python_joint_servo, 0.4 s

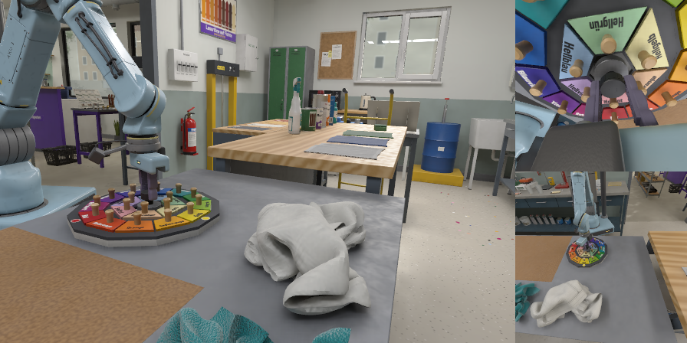R joints 18 25 -1 116 -10 44 -74, 478 -138 55, 1 0 -100, 69 -73 0, 29. Torso joints 435. Base. Camera 734 -825 268, -2 97 -23, 100 3 3
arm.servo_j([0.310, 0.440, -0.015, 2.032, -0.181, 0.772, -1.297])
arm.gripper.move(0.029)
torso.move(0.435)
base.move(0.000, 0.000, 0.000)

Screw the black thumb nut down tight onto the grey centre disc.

arm.servo_j([0.277, 0.444, -0.049, 2.032, -0.168, 0.773, -1.192])
arm.gripper.move(0.024)
base.move(0.000, 0.000, -0.001)
